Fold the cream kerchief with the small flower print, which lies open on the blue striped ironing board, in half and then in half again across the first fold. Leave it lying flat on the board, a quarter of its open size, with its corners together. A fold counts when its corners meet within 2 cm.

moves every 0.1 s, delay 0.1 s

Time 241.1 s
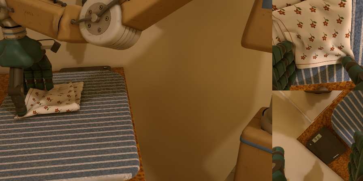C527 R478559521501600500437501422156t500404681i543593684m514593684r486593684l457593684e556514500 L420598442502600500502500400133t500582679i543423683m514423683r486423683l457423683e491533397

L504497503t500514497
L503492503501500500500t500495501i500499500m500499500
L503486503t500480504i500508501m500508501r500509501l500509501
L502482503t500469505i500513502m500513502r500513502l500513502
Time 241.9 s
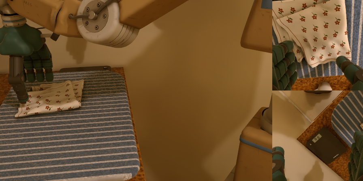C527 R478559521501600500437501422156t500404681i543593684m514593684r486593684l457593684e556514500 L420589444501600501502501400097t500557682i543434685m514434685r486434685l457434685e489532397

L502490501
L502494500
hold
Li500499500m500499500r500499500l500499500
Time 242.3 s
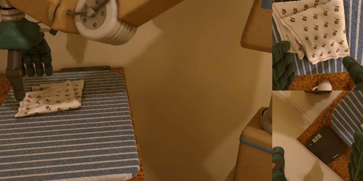C527 R478559521501600500437501422156t500404681i543593684m514593684r486593684l457593684e556514500 L420586444502600501502501400123t500576680i543427683m514427683r486427683l457427683e489531397

L503498500
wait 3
L503500500t500494500i500506500m500506500r500506500l500506500
L503502500500500501500t500489500i500512500m500512500r500512500l500512500
L503503499499500501500t500488500i500512500m500512500r500512500l500512500
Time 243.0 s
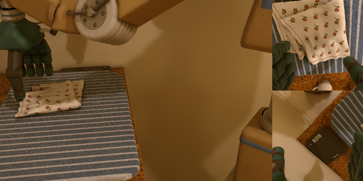C527 R478559521501600500437501422156t500404681i543593684m514593684r486593684l457593684e556514500 L420588444501600501502500400111t500571680i543434683m514434683r486434683l457434683e489531397

L502503500t500488500i500512500m500512500r500512500l500512500
L502503500500500501500t500498500i500501500m500501500r500501500l500501500
L503503500500500502500t500489500i500505500m500505500r500505500l500505500
L503503500t500496500
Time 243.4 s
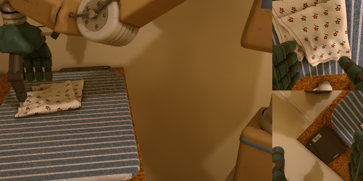C527 R478559521501600500437501422156t500404681i543593684m514593684r486593684l457593684e556514500 L420590445500600500502500400096t500562680i543441683m514441683r486441683l457441683e490532397

L503503500499500501500t500495500
L503503500t500493500i500504500m500504500r500504500l500504500
L503503501t500484499i500507500m500507500r500507500l500507500
L502502500500500501500t500497500i500502500m500502500r500502500l500502500
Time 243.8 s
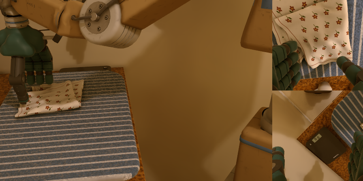C527 R478559521501600500437501422156t500404681i543593684m514593684r486593684l457593684e556514500 L421592445499600499502499400086t500556680i543445683m514445683r486445683l457445683e491533398

L502501499t500503500i500499500m500499500r500499500l500499500
L503500499
L503500500t500505500
L503501499
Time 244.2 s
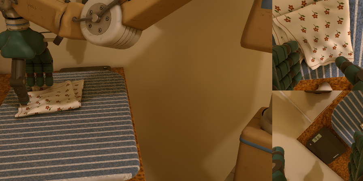C527 R478559521501600500437501422156t500404681i543593684m514593684r486593684l457593684e556514500 L420593445499600499502499400087t500557680i543445683m514445683r486445683l457445683e491534398

L503502498
L503503495
L502504494
L502504493501500501500
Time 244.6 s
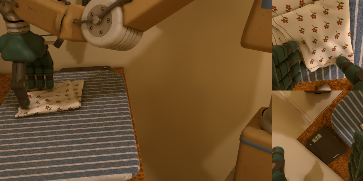C527 R478559521501600500437501422156t500404681i543593684m514593684r486593684l457593684e556514500 L421596443499600499502499400088t500558680i543445683m514445683r486445683l457445683e492535397

L503503494502500501500
L503504494502500500500
L502504496
L502503498
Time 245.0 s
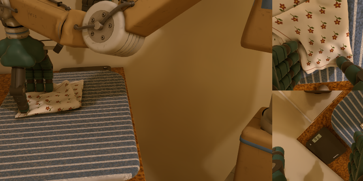C527 R478559521501600500437501422156t500404681i543593684m514593684r486593684l457593684e556514500 L421597441498600501502501400088t500558680i543444683m514444683r486444683l457444683e492536394

Lt500501500
hold
Lt500501500
hold
Lt500501500
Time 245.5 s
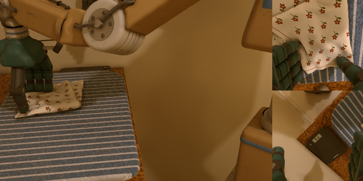C527 R478559521501600500437501422156t500404681i543593684m514593684r486593684l457593684e556513500 L420597441499600501502501400089t500559680i543444683m514444683r486444683l457444683e492536394

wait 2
L503503501t500507500i500494500m500494500r500495500l500495500
L503503503t500514500i500487500m500487500r500489500l500489500
L503503505t500522499i500479499m500479499r500484500l500484500
L503502505t500526499i500476499m500476499r500484500l500484500
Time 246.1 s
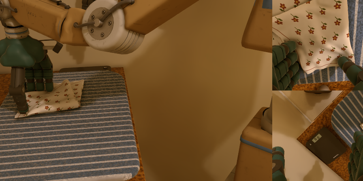C527 R478559521501600500437501422156t500404681i543593684m514593684r486593684l457593684e556513500 L420597443499600501502501400106t500566680i543435684m514435684r486435684l457435684e492535396

L504498503501499500500t500524498i500479498m500478498
L504493502t500519497i500484498m500484498
L503487502501500501500i500495499m500495499
L503482504t500496502i500502501m500502501r500504501l500504501
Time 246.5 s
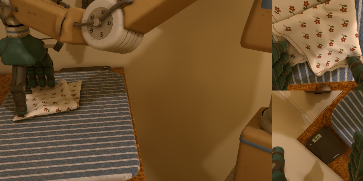C527 R478559521501600500437501422156t500404681i543593684m514593684r486593684l457593684e556514500 L420596444498600502503502400143t500589679i543420683m514420683r486420683l457420683e492535396

L503480504499500500500t500482504i500508502m500508502r500508502l500508502
L502481504t500493502i500503501m500503501r500504501l500504501
L502482503t500494501i500502500m500502500r500502500l500502500
L502486501t500497501i500501500m500501500r500501500l500501500
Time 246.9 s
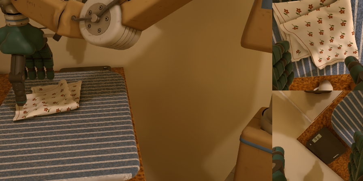C527 R478559521501600500437501422156t500404681i543593684m514593684r486593684l457593684e556514500 L420588446498600501503501400129t500580681i543425684m514425684r486425684l457425684e490533397

L502491500t500487502i500505500m500505500r500505500l500505500
Lt500501500i500499500m500499500r500499500l500499500
Lt500494501i500502500m500502500r500502500l500502500
Lt500504498i500497499m500497499r500497499l500497499
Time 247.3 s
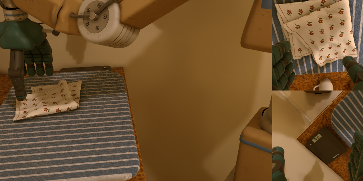C527 R478559521501600500437501422156t500404681i543593684m514593684r486593684l457593684e556514500 L420587446499600501503501400123t500575682i543427684m514427684r486427684l457427684e490532397

L504497500500498500500t500502498i500501499m500501499r500501499l500501499
L508495503500485500500t500497498i500506499m500506499r500506499l500506499
L513494507500471500500t500491499i500512500m500512500r500512500l500512500
L516493509500465499500t500489499i500512500m500512500r500512500l500512500
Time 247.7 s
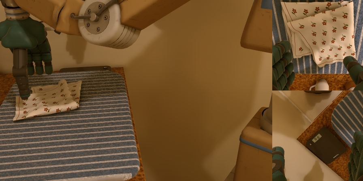C527 R478559521501600500437501422156t500404681i543593684m514593684r486593684l457593684e556514500 L423586447498600501525501403116t500573681i543432683m514432683r486432683l457432683e491534398

L517494509500464499500t500489500i500513500m500513500r500513500l500513500
L516494508500464499500t500488500i500512500m500512500r500512500l500512500
L516495507500464499500t500487500i500512500m500512500r500512500l500512500
L516496507500464499500t500488500i500512500m500512500r500512500l500512500
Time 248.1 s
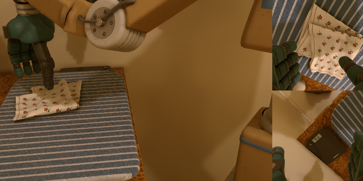C527 R478559521501600500437501422156t500404681i543593684m514593684r486593684l457593684e556514500 L429584451499600500572501430090t500562680i543446683m514446683r486446683l457446683e493536399

L516498507500464499500t500488500i500512500m500512500r500512500l500512500
L516499507500464499500t500488500i500512500m500512500r500512500l500512500
L517501506500464500500t500488500i500512500m500512500r500512500l500512500
L516501506500464500500t500488500i500512500m500512500r500512500l500512500
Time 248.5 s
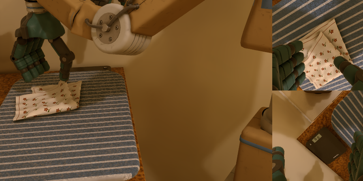C527 R478559521501600500437501422156t500404681i543593684m514593684r486593684l457593684e556514500 L435584454499600500598501478064t500550680i543460684m514460684r486460684l457460684e497539401

L516502505500464500500t500488500i500505500m500505500r500505500l500505500
L516502505500464500500t500488500i500505500m500505500r500505500l500505500
L516503505500467500500t500497500i500502500m500502500r500502500l500502500
L511501504500480499500t500490498i500506499m500506499r500506499l500506499
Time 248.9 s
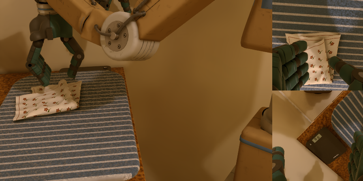C527 R478559521501600500437501422156t500404681i543593684m514593684r486593684l457593684e556514500 L441586457499600500595501531046t500539681i543467683m514467683r486467683l457467683e501543402

L505499501500493499500t500496500i500502500m500502500r500502500l500502500
Lt500493499i500502500m500502500r500502500l500502500
Lt500487497i500505499m500505499r500505499l500505499
L502499500t500500501i500499500m500499500r500499500l500499500
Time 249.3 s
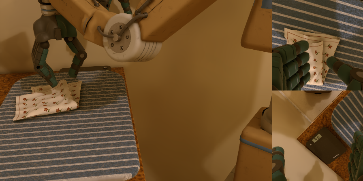C527 R478559521501600500437501422156t500404681i543593684m514593684r486593684l457593684e556514500 L442587457500600499593500537037t500533680i543470683m514470683r486470683l457470683e501543402

L502508500
L502517500
L502518500t500503501
L501514500
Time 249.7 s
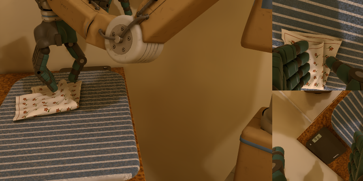C527 R478559521501600500437501422156t500404681i543593684m514593684r486593684l457593684e556514500 L442594457500600499593500537039t500534681i543469683m514469683r486469683l457469683e502544402

L502509500
L502505500
hold
hold
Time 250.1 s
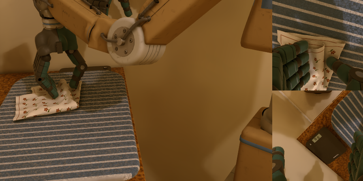C527 R478559521501600500437501422156t500404681i543593684m514593684r486593684l457593684e556514500 L441596457500600499593500537039t500534681i543469683m514469683r486469683l457469683e503545402

hold
L503498500t500494499i500504500m500504500r500504500l500504500
hold
L504498500
Lt500495500i500504500m500504500r500504500l500504500
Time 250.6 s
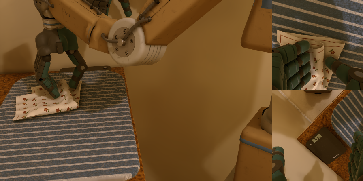C527 R478559521501600500437501422156t500404681i543593684m514593684r486593684l457593684e556514500 L442596457500600500593500537032t500530680i543472683m514472683r486472683l457472683e503546402

L504498501t500496500i500504500m500504500r500504500l500504500
L504498501t500496500i500504500m500504500r500504500l500504500
Lt500496500i500504500m500504500r500504500l500504500
L504498500t500496500i500504500m500504500r500504500l500504500
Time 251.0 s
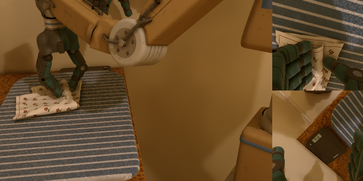C527 R478559521501600500437501422156t500404681i543593684m514593684r486593684l457593684e556514500 L443596457500600500593500537024t500526680i543477683m514477683r486477683l457477683e504546402

Lt500496500i500504500m500504500r500504500l500504500
L504498500t500496500i500504500m500504500r500504500l500504500
L504498501t500496500i500504500m500504500r500504500l500504500
L504498501t500496500i500504500m500504500r500504500l500504500
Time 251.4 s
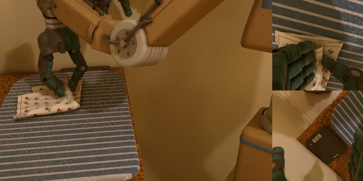C527 R478559521501600500437501422156t500404681i543593684m514593684r486593684l457593684e556514500 L443596458500600500593500537015t500522680i543481683m514481683r486481683l457481683e504546402

Lt500496500i500504500m500504500r500504500l500504500
L504498500t500496500i500504500m500504500r500504500l500504500
Lt500496500i500504500m500504500r500504500l500504500
Lt500496500i500504500m500504500r500504500l500504500
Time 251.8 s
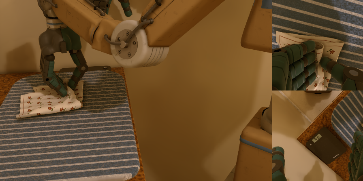C527 R478559521501600500437501422156t500404681i543593684m514593684r486593684l457593684e556514500 L444596458500600499593500537007t500518680i543486683m514486683r486486683l457486683e505547402

Lt500496500i500504500m500504500r500504500l500504500
Lt500496500i500504500m500504500r500504500l500504500
Lt500496500i500504500m500504500r500504500l500504500
Lt500496500i500504500m500504500r500504500l500504500
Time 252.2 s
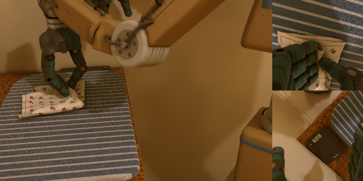C527 R478559521501600500437501422156t500404681i543593684m514593684r486593684l457593684e556514500 L444596458500600499593500537000t500514680i543490683m514490683r486490683l457490683e505547402

Lt500496500i500504500m500504500r500504500l500504500
Lt500496500i500504500m500504500r500504500l500504500
Lt500499500i500505500m500505500r500505500l500505500
Lt500494498i500503499m500503499r500503499l500503499
Lt500484493i500507497m500507497r500507497l500507497
Lt500475487i500510495m500510495r500510495l500510495
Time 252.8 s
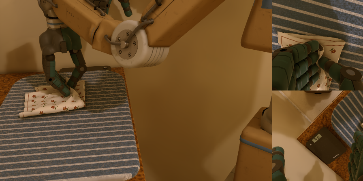C527 R478559521501600500437501422156t500404681i543593684m514593684r486593684l457593684e556514500 L444596458500600500593500537000t500515681i543493684m514493684r486493684l457493684e505547402

Lt500473486i500511495m500511495r500511495l500511495
hold
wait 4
L503496501
L504493502500501501500
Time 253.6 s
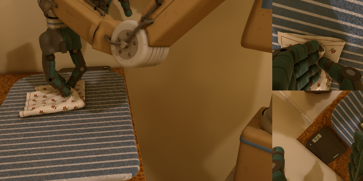C527 R478559521501600500437501422156t500404681i543593684m514593684r486593684l457593684e556514500 L444596458500600499593500537000t500514681i543493684m514493684r486493684l457493684e505547403

L506492503500502501500
L508494504500503500500
L510496505500505500500
L510497505500506500500
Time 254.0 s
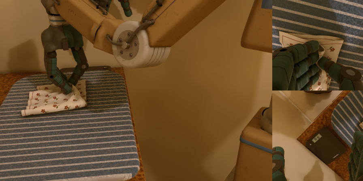C527 R478559521501600500437501422156t500404681i543593684m514593684r486593684l457593684e556514500 L446594459500600500594501533000t500514681i543493684m514493684r486493684l457493684e506547404

L510498504500505500500
L508498504500503500500
L506498502500502500500
hold
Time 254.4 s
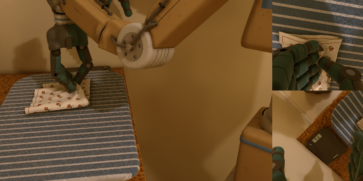C527 R478559521501600500437501422156t500404681i543593684m514593684r486593684l457593684e556514500 L449594461499600500596501527000t500514681i543493684m514493684r486493684l457493684e508548405

hold
hold
hold
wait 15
L502494499501500502500
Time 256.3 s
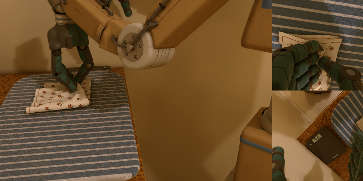C527 R478559521501600500437501422156t500404681i543593684m514593684r486593684l457593684e556514500 L449594461500600500596500526000t500514681i543493684m514493684r486493684l457493684e508548405

L503491498503500503500
L504488497504500505500
L505487497505500506500
L506486497504500506500
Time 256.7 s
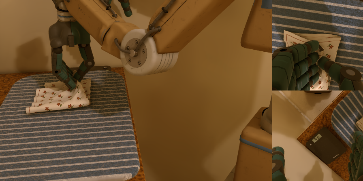C527 R478559521501600500437501422156t500404681i543593684m514593684r486593684l457593684e556514500 L450590460492600506596506527000t500514681i543493684m514493684r486493684l457493684e511552401

L505487496503500504500
L504489497503500503500
L503492498502500503500
L503495499501500502500
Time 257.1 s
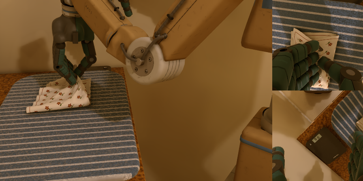C527 R478559521501600500437501422156t500404681i543593684m514593684r486593684l457593684e556514500 L451586459486599510596511527000t500514681i543493684m514493684r486493684l457493684e513554398

L503497500
hold
hold
hold
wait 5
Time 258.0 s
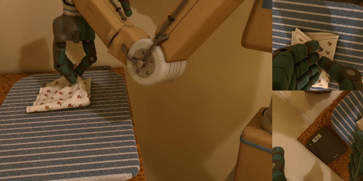C527 R478559521501600500437501422156t500404681i543593684m514593684r486593684l457593684e556514500 L451585459486599510596511527000t500514681i543493684m514493684r486493684l457493684e513555397

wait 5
L504500501500499500500
L505503502500498500500
L506506503500498499500
L505508503498498497500
L503510504496497495500
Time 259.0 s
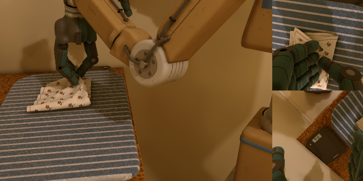C527 R478559521501600500437501422156t500404681i543593684m514593684r486593684l457593684e556514500 L453589460488599509595509530000t500514681i543493684m514493684r486493684l457493684e515555399

L502510505495498494500
L502509504496499494500
L502506503497500496500
L502503501497500497500
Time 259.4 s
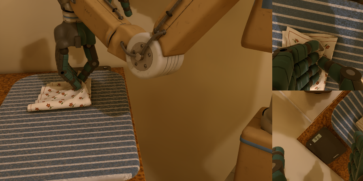C527 R478559521501600500437501422156t500404681i543593684m514593684r486593684l457593684e556514500 L453593462496600503595503532000t500514681i543493684m514493684r486493684l457493684e512552404

L502502501498500497500
L501500501499500498500
L501498500
hold
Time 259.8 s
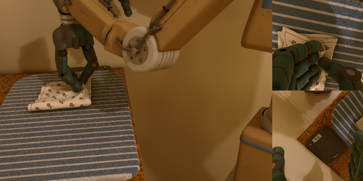C527 R478559521501600500437501422156t500404681i543593684m514593684r486593684l457593684e556514500 L453594462500600500595500531000t500514681i543493684m514493684r486493684l457493684e510550405

hold
hold
hold
hold
L504498500501500502500t500475487
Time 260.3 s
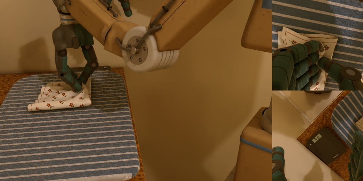C527 R478559521501600500437501422156t500404681i543593684m514593684r486593684l457593684e556514500 L453594462500600500595500531000t500514681i543493684m514493684r486493684l457493684e510550405

L505498501502500503500t500485492i500502497m500502497r500502497l500502497
L506498501t500505497i500487499m500487499r500487499l500487499
L506498501501500501500t500519500i500479500m500479500r500479500l500479500
L507499501501500502500t500524501m500480500r500480500
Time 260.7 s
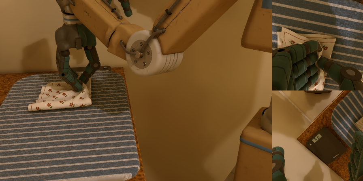C527 R478559521501600500437501422156t500404681i543593684m514593684r486593684l457593684e556514500 L454594463497600503595503531014t500519679i543480683m514480683r486480683l457480683e513552404

L507499501502500503500t500520502i500485501m500484501r500484501l500485501
L508498502m500492500r500492500
L508498502t500505500i500496500l500496500
L507498502
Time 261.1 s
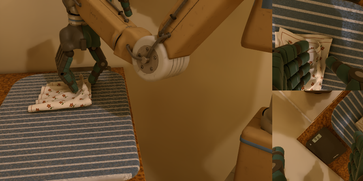C527 R478559521501600500437501422156t500404681i543593684m514593684r486593684l457593684e556514500 L457594463494600504595504531039t500534681i543469684m514469684r486469684l457469684e516555404

L507498501
L507498501502500501500
L508497501503500503500
L507490501504501505500
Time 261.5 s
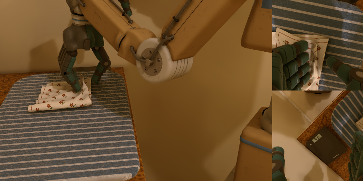C527 R478559521501600500437501422156t500404681i543593684m514593684r486593684l457593684e556514500 L459594464492599506595505532040t500534680i543469684m514469684r486469684l457469684e519557403

L505481501504504506500
L501475500504510507500
L497474499503517508500
L489481497499525505500
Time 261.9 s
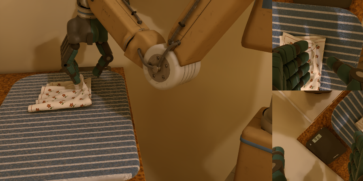C527 R478559521501600500437501422156t500404681i543593684m514593684r486593684l457593684e556513500 L459585464483598514597514518040t500534680i543469684m514469684r486469684l457469684e521558401

L483489497494532503500
L478494497492535502500
L478495497492536501500
L480495496492535501500
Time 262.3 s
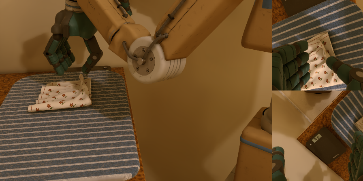C527 R478559521501600500437501422156t500404681i543593684m514593684r486593684l457593684e556513500 L450583462488599512593516467040t500534680i543469684m514469684r486469684l457469684e510552400

L482496496492535502500
L483499496494536501500
L485501497495536499500
L485503496495535498500
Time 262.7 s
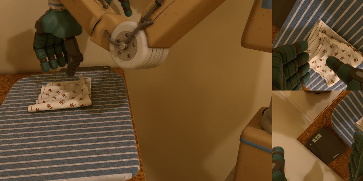C527 R478559521501600500437501422156t500404681i543593684m514593684r486593684l457593684e556514500 L441583461493600507562510422040t500534680i543469684m514469684r486469684l457469684e502545401

L485503496495536498500
L485503496495536498500
L487503497496533498500
L493501498497521499500
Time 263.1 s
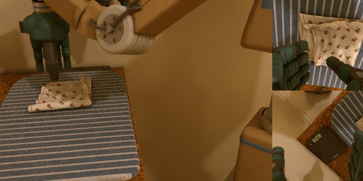C527 R478559521501600500437501422156t500404681i543593684m514593684r486593684l457593684e556514500 L434586459501600501510501401040t500534680i543469684m514469684r486469684l457469684e496537404

hold
hold
hold
L500504499501496501500t500497500i500503500m500503500r500503500l500503500
